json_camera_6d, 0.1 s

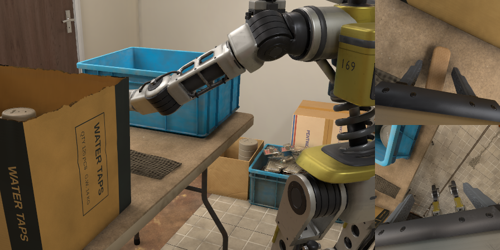R 259 -291 1438, 0 94 34, 95 -11 29, 110. L -262 131 1308, -9 99 -8, -98 -7 19, 66. Camera 597, 0 -94 -34
{"right": {"position": [0.259, -0.291, 1.438], "rotation": [-0.309, -0.324, 0.894, 0.951, -0.106, 0.290], "gripper": 0.110}, "left": {"position": [-0.262, 0.131, 1.308], "rotation": [-0.185, -0.100, -0.978, -0.978, -0.074, 0.193], "gripper": 0.066}}

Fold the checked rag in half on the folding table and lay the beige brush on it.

{"right": {"position": [0.259, -0.291, 1.438], "rotation": [-0.309, -0.324, 0.894, 0.951, -0.106, 0.290], "gripper": 0.110}, "left": {"position": [-0.261, 0.130, 1.309], "rotation": [-0.185, -0.099, -0.978, -0.978, -0.075, 0.193], "gripper": 0.026}}
